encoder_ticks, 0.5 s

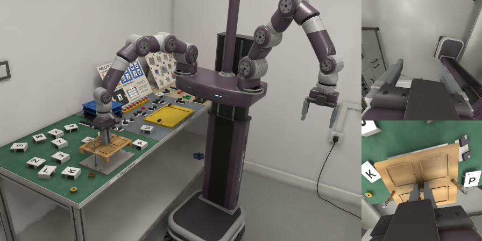R joints 10 64 12 66 0 38 74, 554 -273 107, 0 0 -100, -100 -10 0, 14. L joints 72 21 3 114 0 41 -72, 174 529 323, 0 0 -100, 0 -100 0, 94. Torso joints 845. Base. Camera 1376 717 817, -74 -52 -43, -59 81 4
2160,2778,2181,2797,2053,2484,2893,14,2864,2283,2087,3351,2049,2520,1232,94,845,0,0,2048

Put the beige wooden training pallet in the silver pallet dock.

2160,2797,2183,2786,2053,2474,2893,0,2864,2283,2087,3351,2049,2520,1232,94,845,0,0,2048
